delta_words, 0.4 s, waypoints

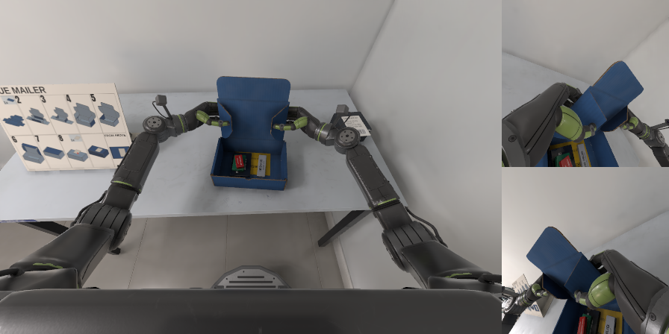R 86 437 490, -98 18 3, 3 0 100, 39, tips 16 21 124, 21 75 125, 4 75 125, -12 72 122, -28 74 109. L -78 435 504, 97 18 -14, -14 0 -99, 38, tips 16 -21 124, 21 -74 125, 4 -74 125, -13 -71 121, -28 -73 109. Base. Head 0 55. Camera 1419, 0 82 57, 100 0 0

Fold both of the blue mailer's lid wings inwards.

R right 0 tipaway 0 close 19t499506499i500496500m500496500r500496500l500496500 L right 1 tipaway 0 close 19t499495500i500505500m500503500r500504500l500503500 B500500500
